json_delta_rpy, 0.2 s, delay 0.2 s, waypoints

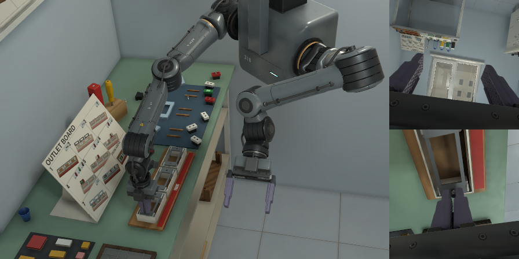R 588 -27 79, 0 0 -100, -63 77 0, 8. L 511 431 420, 66 56 -50, -64 77 0, 94. Base. Camera 1098 1145 1403, -42 -66 -62, -81 58 -7

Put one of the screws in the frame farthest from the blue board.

{"right": {"position": {"x": 1.7, "y": -1.1, "z": -6.2}, "grip": 0.00}, "left": {"position": {"x": 0.7, "y": -0.4, "z": 0.6}, "rotation": {"roll": -0.1, "pitch": 0.4, "yaw": -0.1}}, "base": {"forward": -0.1, "left": 0.7, "turn_left": 0.0}}
